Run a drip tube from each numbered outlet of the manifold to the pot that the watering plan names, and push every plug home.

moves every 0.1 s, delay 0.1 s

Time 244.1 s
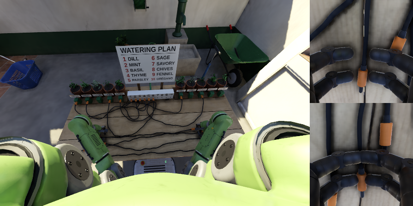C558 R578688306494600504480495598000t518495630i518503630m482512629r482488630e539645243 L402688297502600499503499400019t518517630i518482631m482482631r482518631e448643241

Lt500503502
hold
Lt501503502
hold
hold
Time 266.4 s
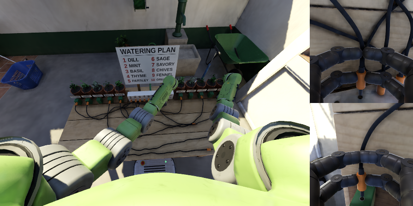C558 R639680369532595497405531494000t518495630i518503630m482512629r482488630e578614305 L501681359470595492405470492000t519508631i518493631m482489629r482511629e479613298

R499498504 L498499503
R499498504 L498499503
R499498504 L499499503
R498498503 L498499503
R498498503 L498499503
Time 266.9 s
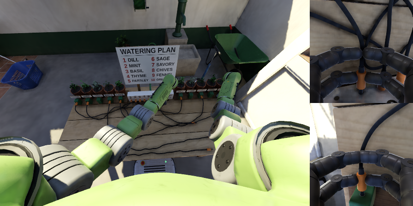C558 R639680371531595497405531495000t518495630i518503630m482512629r482488630e579611308 L501681362470595492405470492000t519508631i518493631m482489629r482512629e480611301

hold
R499498502 L499499502
R499498502
hold
hold
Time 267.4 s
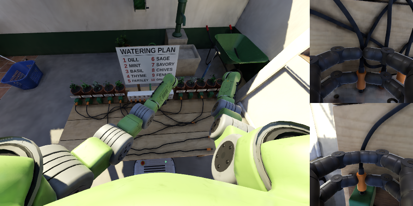C558 R639680372532595497405531495000t518495630i518503630m482512629r482488630e579610309 L501681363470595492405470492000t519508631i518493631m482489629r482512629e480610302

hold
hold
L498499502
L498498503
L498498503
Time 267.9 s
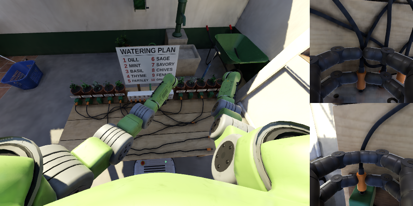C558 R638680372531595497405531495000t518495630i518503630m482512629r482488630e579611309 L500681363470595492405470492000t519508631i518493631m482489629r482512629e480610302

L499499503
L498499503
L498499504
L498498505
L498498506
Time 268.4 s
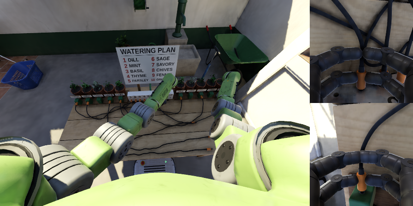C558 R638680373532595497405531495000t518495630i518503630m482512629r482488630e579610309 L500681364470595492405470492000t519508631i518493631m482489629r482512629e480609303

L498498507
L498498507
L497498507
L497498508
hold
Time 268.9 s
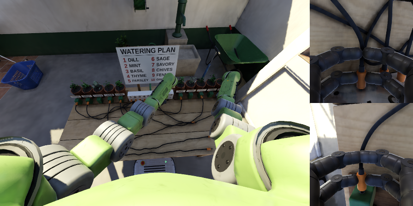C558 R638680373532595497405531495000t518495630i518503630m482512629r482488630e579610310 L500681365470595492405470492000t519508631i518493631m482489629r482512629e481608305

L498499503
L498498500
L499499498
L499500496
L499499495
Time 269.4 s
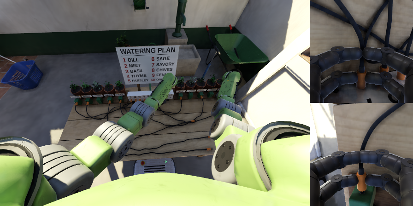C558 R638680372532595497405531494000t518495630i518503630m482512629r482488630e579610309 L500681365470595493405470492000t519508631i518493631m482489629r482512629e480608304

hold
L499500496
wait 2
R498498500
R498498501
R498498503
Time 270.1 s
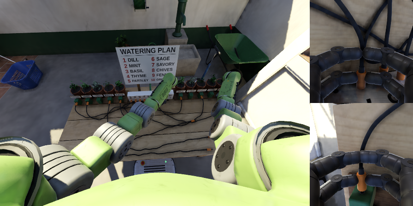C558 R639680372532595497405531495000t518495630i518503630m482512629r482488630e579611308 L500680364470595492405470492000t519508631i518493631m482489629r482512629e480609303

R498498504
R498498505
R498498505
R497498505m500472479
R497497506
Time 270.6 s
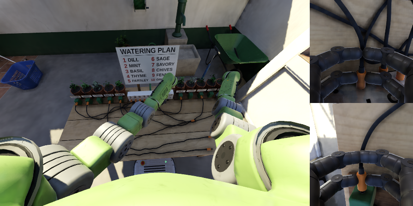C558 R639680373532595497405531495000t518495630i518503630m482512629r482489630e580609310 L500680365470595492405470493000t519508631i518493631m482489629r482511629e480608304

R497498507
R498497507
R498498506
R498497506
Rr500528478
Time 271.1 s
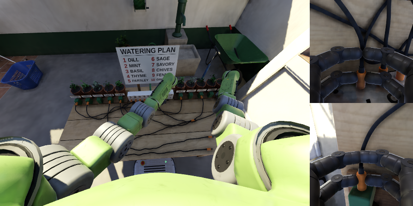C558 R638680375531595497405531495000t518495630i518503630m482511629r482489629e580606312 L500680365470595492405470493000t519508631i518493631m482489629r482511629e481608304

hold
R498497504
R498497501
R499498499
R498498497
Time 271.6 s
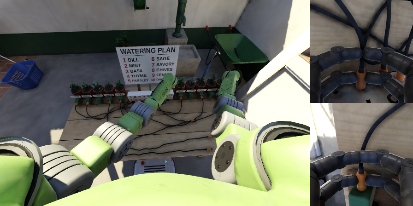C558 R638680374531595497405531495000t518495630i518503630m482511629r482489629e580608311 L500681364470595492405470493000t519508631i518493631m482489629r482511629e480608303

hold
R498498498
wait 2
Rt500517486i500473476m500473480r500528479 Li500529475m500526481r500474481
Rt500509492i500483486m500482488r500519488 Lt500488490i500519485m500518489r500482489
Rt500495498i500502497m500497497r500504497 Lt500501497i500501496m500503498r500497498
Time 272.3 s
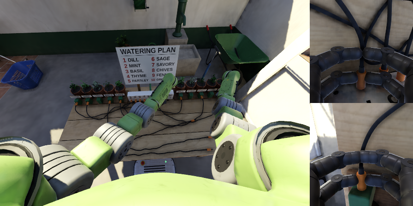C558 R638680374532595497405531495000t518495630i518503630m482511629r482489630e579608310 L500681364470595492405470492000t519508631i518493631m482489629r482512629e480609302

Rt500487501i500514500m500506501r500494501 Lt500509499i500490499m500494501r500506501
Ri500517501m500507501r500493501 Lt499510500i500488500m500492502r500507502
Ri500517502m500507501r500493501 Lt499509501i500487501m500492502r500507502
Ri500512502m500504501 Lt500503501i500494501m500496501r500504501
Ri500502500m500501500r500499500 Li500499500m500499500
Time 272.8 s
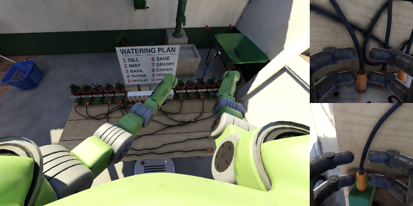C558 R638680373532595497405531494021t518483631i518520630m482518630r482482631e579609310 L500681364470595492405470492021t518519630i518481630m482481631r482518630e480609302

R498495498i500497500 L499496498m500501500
R495486497 L502488498
R493479495501501501500r500501500 L503480495501499499500r500499500
R492481488503505503500 L498477488504497498500
R492487479505510505500 L490479478506494497500
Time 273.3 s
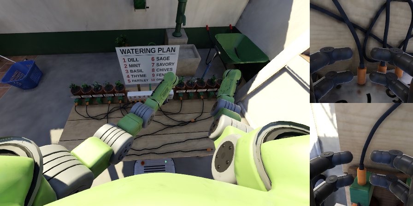C558 R637676373531595497405531495020t518482631i518519630m482519630r482481631e578611308 L501677363471595493405470492021t519518631i518482630m482482631r482519631e480609301

R492492469506513506500 L482484469508492497500
R493494464506514506500 L476490465507491497500
R492496463505514505500 L471496465505488498500
R491498467504515504500 L468499468502486498500
R488501471503516504500 L466501471501485499500
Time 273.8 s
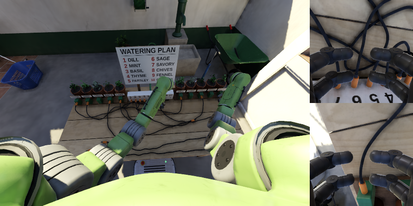C558 R633671358522598502404521520020t518482631i518518630m482519630r482482631e575625293 L492670348477597501406478473021t519518631i518482630m482482631r482518631e466625281

R486502473502517503500 L464502473501485499500
R484502472501517503500 L462501475502485499500
R483501472501516503500 L460501476502485499500
R482501473501516503500 L460501476501486499500
R481503473501517503500 L460502476501486499500
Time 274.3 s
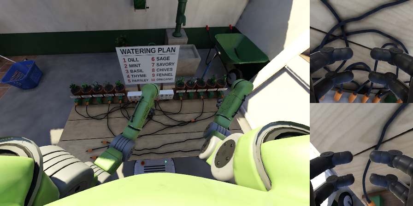C558 R625672344517599501413515547020t518482631i518518630m482519630r482482631e569632283 L473670335481598499416483449021t519518631i518482630m482482631r482518631e455630266

R481504474501517503500 L461503477502486499500
R481505474501517503500 L461504477502486499500
R480504475502516503500 L462503477501486499500
R480504475502516502500 L463502476501486499500
R480504475501516502500 L464503475502485499500
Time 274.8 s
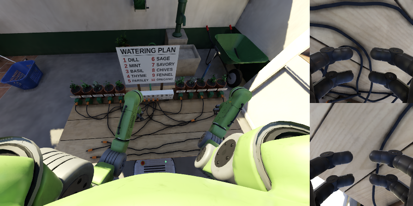C558 R616674332513599500428509569020t518482631i518518630m482519630r482482631e564636275 L456672325484599498428487431021t519518631i518482630m482482631r482518631e448633254

R480505474501516503500 L465504473502486499500
R480505474501516503500 L466505471500487499500
R480505473501516503500 L467506470499488498500
R480507473501517503500 L468508469498488498500
R479508474501517503500 L470509469498488498500
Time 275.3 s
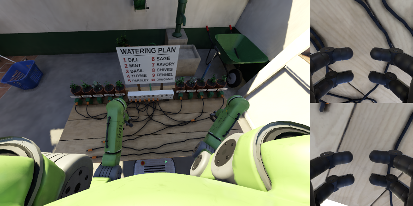C558 R605677318508600500453504588020t518482631i518518630m482519630r482482631e554641261 L437674310489599497448491415021t519518631i518482630m482482631r482518631e446636238

R480509474500516503500 L470511469498488498500
R481509474500516503500 L471512468498488498500
R482510474500516503500 L473512468498488498500
R482510475501516503500 L475512469499489499500
R483509477501514502500 L477512472499490499500
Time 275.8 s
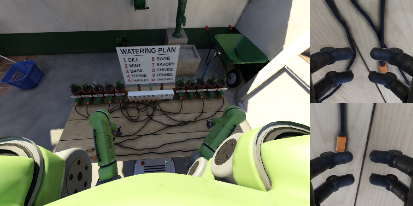C558 R596682305503600499481501598020t518482631i518518630m482519630r482482631e544643250 L423680294495600492467491406021t519518631i518482630m482482631r482518631e452638228

R484507480500512502500 L479511476499492499500
R487505485500509502500 L483508481499494499500
R491504489500507501500 L489506487499496500500
R496502495 L495503493499497500500
hold
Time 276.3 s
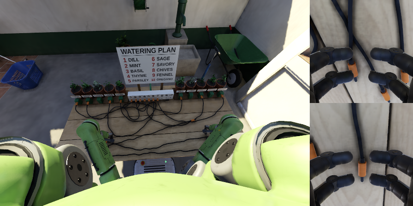C558 R589685297501600500499500600020t518482631i518518630m482519630r482482631e538644243 L415684284498600491478490403021t519518631i518482630m482482631r482518631e457638227

R500500500
hold
hold
hold
R501500500 L500500500
R501501500
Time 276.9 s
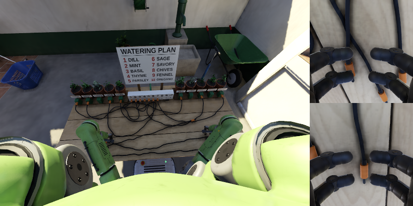C558 R589685297500600500499500600020t518482631i518518630m482519630r482482631e538644243 L415684283498599490479490403021t519518631i518482630m482482631r482518631e457638227

hold
hold
hold
R500501500e502507502 L500500502500498500500e498506502
R499503501 L500500505501496500500
R498504502500500501500 L500501508502493499500
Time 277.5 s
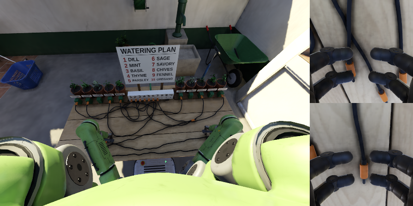C558 R589684297501600500499500600020t518482631i518518630m482519630r482482631e538643244 L415683284498600490481490402021t519518631i518482630m482482631r482518631e457637227

R498504503 L500501509502491499500
R499506501 L500503508502490499500
R499507500 L500504507502490499500
R500507499 L500507504502491499500
R500506499 L500510502502492499500
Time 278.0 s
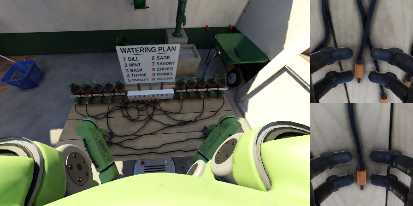C558 R588687298500600500499500600020t518482631i518518630m482519630r482482631e539644244 L415685288501600494498494400021t519518631i518482630m482482631r482518631e455640230

R500505499 L500512500501495499500
R499503500 L500511500
L500507500
hold
hold
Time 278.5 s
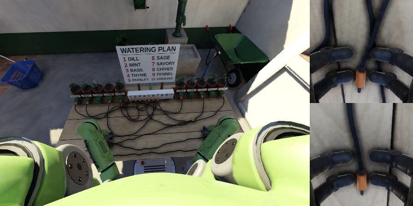C558 R588689298500600500499500600020t518482631i518518630m482519630r482482631e538644244 L415689289503600495502495400021t519519631i518482630m482482631r482518631e455641230

Rt500502500i500497500m500497500r500503500 Lt500497500i500502500m500503500r500497500
Rt500504500i500495500m500495500r500505500 Lt500495500i500505500m500505500r500495500
Rt500504500r500505500 Lm500505500r500495500
Rt500504500i500495500m500495500r500505500 Lt500496500i500505500m500505500r500495500
Rt500503500i500495500m500495500r500505500 Lt500497500i500505500m500505500r500495500
R500500500t500503500i500495500m500501500r500501500 Lt500497500i500505500m500500499r500500499
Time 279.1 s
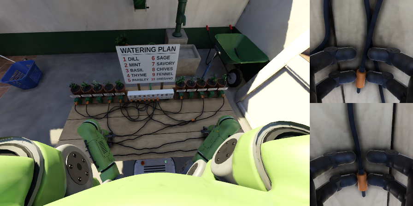C558 R588689298500600500499500600010t518487631i518513631m482514631r482487631e538644244 L415689289503600495502495400012t519514630i518487630m482487631r482513631e455641230

Rt500503500i500495500m500501500r500500499 Lt500496500i500505500m500500499r500501499
Rt500504500i500495500 Lt500496500i500505500
Rt500504500i500495500 Lt500496500i500505500
Rt500504500i500495500 Lt500496500i500505500
Rt500505499i500494499 Lt500501500i500505500
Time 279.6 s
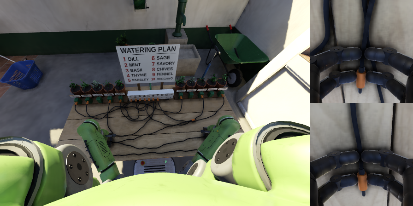C558 R588689298500600500499500600001t518490632i518507631m482515631r482487631e538644244 L415689289503600495502495400002t519511631i518493631m482486631r482514630e455641230

Rt500501498i500498498m500499499 Li500506500
Rt500509493i500486491m500486493r500513494 Lt500500499i500502499
Rt500517486i500476480m500476484r500523484 Lt500491495i500512491m500512493r500488494
Rt501522482i500470472m500471477r500529477 Lt500484489i500521481m500523484r500478485
Ri500470473m500472478 Lt500479485i500528473m500528478r500472478
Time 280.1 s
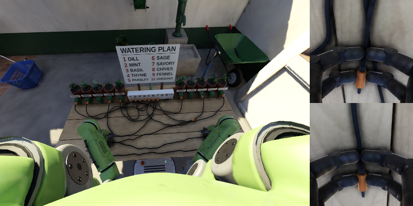C558 R588689298500600500499500600000t518491632i518506631m482512630r482488630e538644243 L415689289503600495502495400000t519512630i518496631m482488630r482513630e455641230

Li500528474
Rr500528478 Lr500472479
hold
Re501507501 Le500506500
R499497500500499499500m500473479 L499497500501500501500t499480485
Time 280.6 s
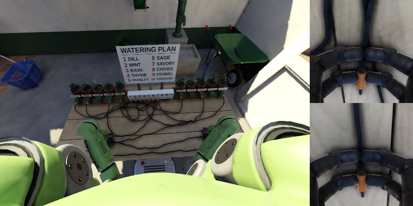C558 R588689298500600500499500600000t519492631i518507631m482511629r482488630e538645244 L415689289503600495502495400000t519511630i518495630m482489629r482513629e455642230

R498493501500498498500 L498493501501501502500
R497486503501496497500 L496486502502503504500m500527480
R495482504501495496500 L496482503502504505500
R494478505501493495500 L494478505502505506500
R493476506501492494500 L493476506502506506500
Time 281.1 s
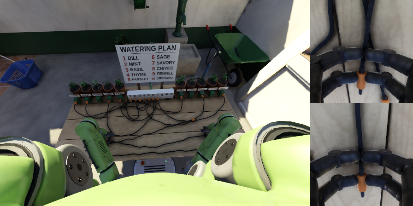C558 R587683299504600501494499600000t519492631i518507631m482511629r482488630e538644243 L414682290498600497499497400000t517510630i518495631m482489629r482512629e455640229

R493477507501491496500 L492476506503506505500m500527479
R492477508501491497500e502491500 L491477507503507504500
R491478510502490499500 L488479510502508504500
R488478513503489500500e503487501 L485479512501509503500
R484479517503488500500 L481479517501511502500
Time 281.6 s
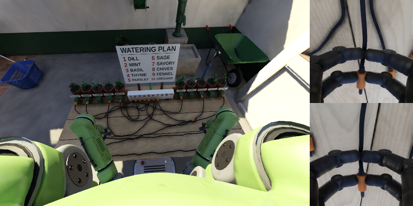C558 R583672304511599505478498598000t519492631i518507631m482511629r482488630e539642242 L409672294489599502487501401000t517510630i518495631m482489629r482512629e453639232

R481478522504486500500 L478478521501513502500
R477481526504485501500 L477480524501515502500t501480486
R475482528504484501500 L476480525501516502500
R474486528503484500500t499521483 L478485525500516502500
R474490526503484500500 L481490525500516502500t501480485i500529473r500472479
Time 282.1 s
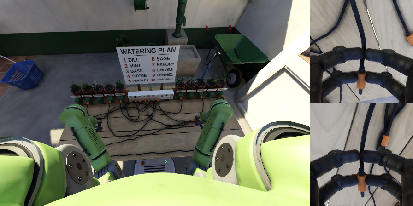C558 R572663317508599514452492587000t519492631i518507631m482511629r482488630e543639247 L397663306487599507461501408000t518510630i518495631m482489629r482512629e444635247

R472495526503484501500 L482494525500516502500t501480484m500528479
R470499525503485503500 L482497525500515501500i500530472
R468500525503485504500t499521482m500472479 L482499526499515500500
R467500525503484504500r500529478 L483500526499516499500m500528478
R465501525502484505500 L484501525500517499500
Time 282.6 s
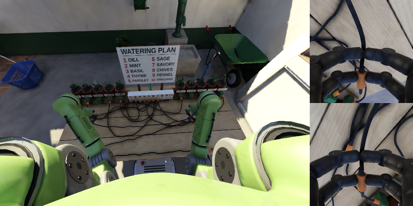C558 R556661330501598519430487571000t519492632i518507631m482511629r482488630e545641255 L387661320488599508438499422000t519509630i518495631m482489630r482512630e434632260

R464502525501484506500t500521482i500469473 L486502523500516498500
R465502523501484506500 L490502522499516498500
R466502521500484506500m500472478 L493503521499515499500
R468505519499484505500r500529477 L496506520499516499500
R469508517499484505500 L499509519499516499500
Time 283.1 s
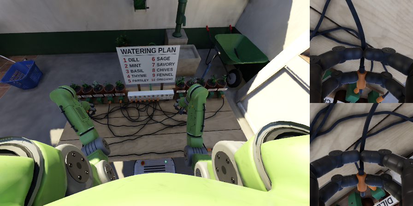C558 R538663342487598518415480548000t519492632i518507631m482511630r482489630e545641266 L382663332494599509418500443000t519509630i518495632m482489630r482512630e427629269

R468513515499483505500 L501513518498516499500
R468516514499483505500 L501516517497516499500
R469518513499483505500 L501519517497515499500
R472519513498484505500 L501520516497514499500
R477517512498486504500 L500518513497512499500
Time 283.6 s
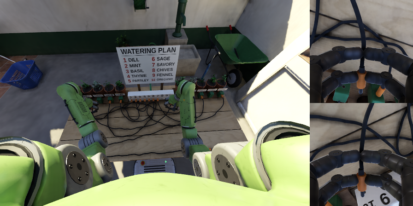C558 R521671350476597509406475522000t519492632i518507631m482511630r482489630e542640275 L382672341498600504405500468000t519509630i518494632m482489630r482512630e424628277

R482514512499488504500 L501515510497510499500
R487512511499489504500 L502510509497509500500t499480485
R491510510498490503500 L503507508497508500500
R493509509497491502500 L503505508497506500500
R494508509497492501500 L503504507497505500500
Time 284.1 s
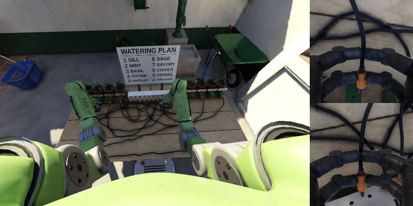C558 R513678356470595499405470504000t519492632i518507631m482511630r482489630e541638284 L382678347500600498401500484000t518509630i518494632m482489630r482512630e422625283

R496506507497494501500 L503503505498504500500
R498503504498496501500 L502502503499503500500
R500501501499498500500
L501499499
hold
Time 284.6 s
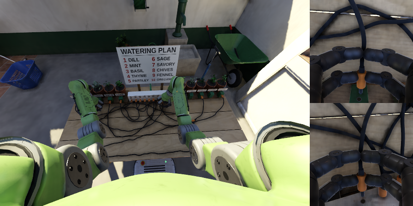C558 R511680358469595492405469497000t519492632i518507631m482511630r482489630e540636288 L383680349500600494401500490000t518509630i518495632m482489630r482512630e422624285

hold
hold
hold
L501498499
hold
hold
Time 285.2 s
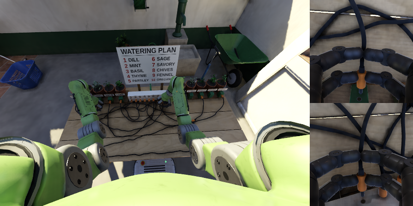C558 R511680358470595492405469497000t519492632i518507631m482511630r482489630e540636288 L383680349500600495401500490000t518509630i518495632m482489630r482512630e422624285

hold
R501499499
R502499500500499500500 L501499500499501500500
R502498501 L501499501
R501498503500499500500 L501498502499501499500
R501498503 L501499503499501499500
R500499503 L501499504500502500500
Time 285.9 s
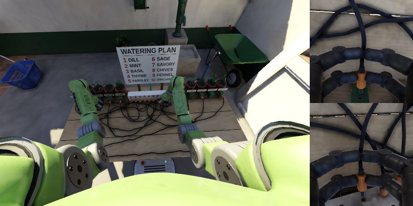C558 R511680359470595492405470496000t519492632i518507631m482511630r482489630e540635289 L383680350501600493400500491000t518509630i518495632m482489630r482512630e421623287

R500499503 L501499504
R500499503 L501498504
R501499503 L501498504
R501499504 L501498504
R501499504 L501499504
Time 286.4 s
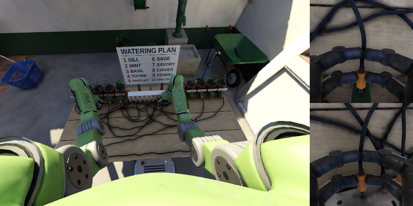C558 R511680361470595492405470496000t519492632i518507631m482511630r482489630e539634291 L383680352501600493400500492000t518509630i518495632m482489630r482512630e421622289

R501499503 L501499504
R501499502 L501499503500500500500
R501499503 L501499503
hold
L501499502
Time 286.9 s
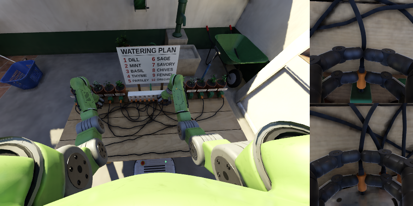C558 R511680363470595492405470496000t519492632i518507631m482511630r482489630e539633293 L383680354501600493400500492000t518509630i518495632m482489630r482512630e420621291

R501500501
hold
hold
hold
hold
R501499502
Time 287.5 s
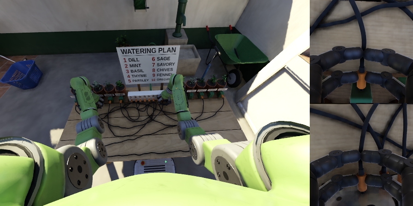C558 R511680363470595492405470496000t519492632i518507631m482511630r482489630e539633293 L383680355501600493400500492000t518509630i518495632m482489630r482512630e420621291

R501499503
R501499503
R501498503
R501498504
R501499505
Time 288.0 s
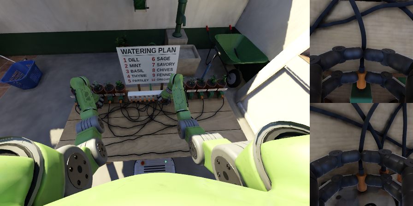C558 R511680364470595492405469496000t519492632i518507631m482511630r482489630e539633294 L383680355501600493400500492000t518509630i518495632m482489630r482512630e420621291

R501499505
R501498505
R501498506
R501498506
R501498505
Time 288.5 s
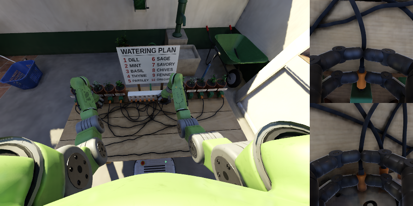C558 R510680366470595492405469496000t519492632i518507631m482511630r482489630e539632296 L383680355501600493400500492000t518509630i518495632m482489630r482512630e420621292

R501498505
hold
R501498503
R501498501
R502499499
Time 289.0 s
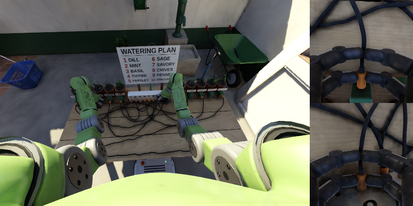C558 R511680366470595492405470496000t519492632i518507631m482511630r482489630e539632295 L383680355501600493400500492000t518509630i518495632m482489630r482512630e420621292

R502499497
hold
R501499497
hold
R501500497
hold
L501498500
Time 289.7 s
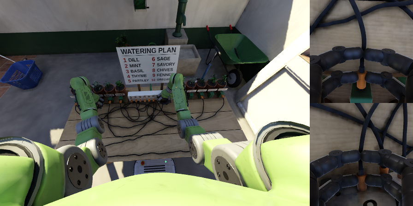C558 R511680365470595492405470496000t519492632i518507631m482511630r482489630e539632294 L383680354501600493400500492000t518509630i518495632m482489630r482512630e420621290

L501498501
L501498502
L501498503
L501498503
L501498504
L501497504
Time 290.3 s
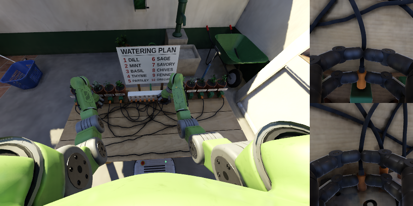C558 R511680365470595492405470496000t519492632i518507631m482511630r482489630e539632294 L383680355501600493400500492000t518509630i518495632m482489630r482512630e420620292

L500497505
L500497505
L501498505
L501498504
L501498504
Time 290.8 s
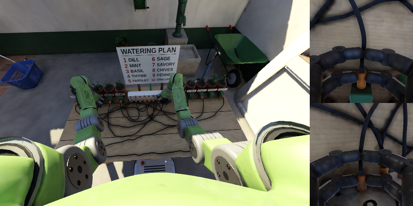C558 R511680365470595492405470496000t519492632i518507631m482511630r482489630e539632294 L383680356501600493400501492000t518509630i518495632m482489629r482512630e419620293

R501500497
hold
L501498502
L501498500
L501498497
